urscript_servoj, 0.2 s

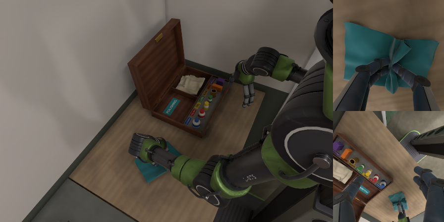R joints -3 -43 141 -28 -69 -134, 254 -260 248, 0 0 -100, -77 64 0, 110, tips 0 -64 146, 12 63 147, -12 63 147. L joints -11 11 59 40 -81 69, 461 78 18, 0 0 -100, -36 -93 1, 4, tips 0 16 146, 12 -4 147, -12 -5 147. Torso joints 837. Base. Camera 173 450 983, 32 -52 -79, -87 -49 -3
servoj([-0.0549, -0.7438, 2.4649, -0.4861, -1.2088, -2.3353]) # right
rq_move(32) # right
set_thumb([0.000, -0.064, 0.146]) # right
set_index([0.012, 0.063, 0.147]) # right
set_middle([-0.012, 0.063, 0.147]) # right
servoj([-0.1834, 0.1851, 1.0255, 0.7008, -1.4100, 1.2013]) # left
rq_move(248) # left
set_thumb([0.000, 0.016, 0.146]) # left
set_index([0.012, -0.004, 0.147]) # left
set_middle([-0.012, -0.005, 0.147]) # left
set_torso([0.837])
set_base([0.000, 0.000, 0.0000])

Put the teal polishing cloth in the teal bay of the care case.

rq_move(31) # right
servoj([-0.1857, 0.1792, 1.0396, 0.6988, -1.4169, 1.2091]) # left
rq_move(255) # left
set_thumb([0.000, 0.006, 0.142]) # left
set_index([0.012, 0.003, 0.144]) # left
set_middle([-0.012, 0.002, 0.144]) # left
set_base([0.000, 0.000, 0.0003])
